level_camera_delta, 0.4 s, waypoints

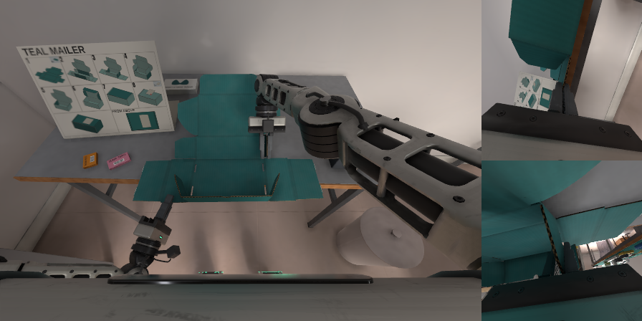R 80 465 335, 1 75 -66, 100 0 2, 10. L -219 518 204, 23 0 97, 0 100 0, 2. Base. Head 0 56. Camera 520, 0 83 56, 100 0 0

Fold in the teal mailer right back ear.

R502500500500500500496 L500500500500500500498
